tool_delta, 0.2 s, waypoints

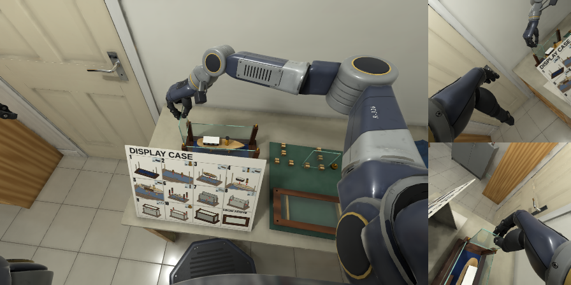R -110 478 426, -5 100 -2, -99 -4 16, 0, tips 14 39 124, 24 52 126, 6 54 125, -10 41 59, -21 40 54. L -452 309 213, 8 98 19, -36 21 -91, 96, tips 15 12 123, 21 -106 124, 4 -106 125, -13 -107 122, -28 -104 102. Base. Head -9 56. Camera 1540, 0 84 55, 100 0 0

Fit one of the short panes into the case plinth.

R500500502500499500500t501509497i498495498m500495497r500500500l500501499 L500500500500499500500 B500500500 E501499
